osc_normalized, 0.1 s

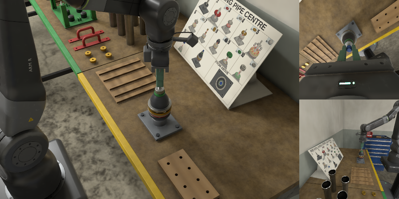R 482 28 190, 0 0 -100, -50 -87 0, 17. Base. Camera 114 -599 809, 34 64 -69, 87 -48 -2

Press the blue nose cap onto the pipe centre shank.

[-0.002, 0.000, -0.006, 0.000, 0.000, 0.000, 0.85, 0.000, 0.000, 0.000]
